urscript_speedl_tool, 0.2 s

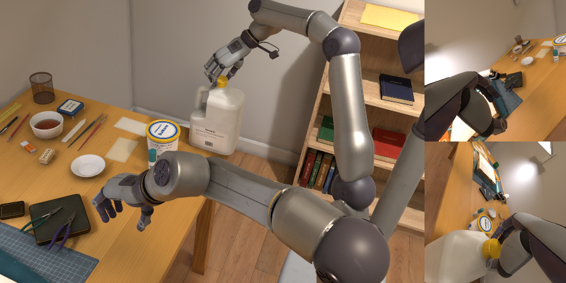R 97 784 1287, -18 95 27, -84 -1 -54, 39, tips 14 25 136, 25 81 138, 5 80 137, -14 75 134. L -112 728 629, -6 100 3, 84 7 -53, 49, tips 17 -19 137, 25 -84 139, 5 -84 138, -15 -85 134. Camera 1054, 5 63 77, 100 -8 0

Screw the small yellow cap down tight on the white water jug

speedl(in_tool([0.007, 0.006, 0.011, 0.24, -0.02, 0.72]), a=5) # right
rq_move(196) # right
set_thumb([0.000, 0.000, 0.000]) # right
set_index([0.000, 0.000, 0.000]) # right
set_middle([0.000, 0.000, 0.000]) # right
set_ring([0.000, 0.000, 0.000]) # right
speedl(in_tool([0.000, 0.000, 0.000, 0.00, 0.00, 0.00]), a=5) # left
rq_move(137) # left
set_thumb([0.000, 0.000, 0.000]) # left
set_index([0.000, 0.000, 0.000]) # left
set_middle([0.000, 0.000, 0.000]) # left
set_ring([0.000, 0.000, 0.000]) # left
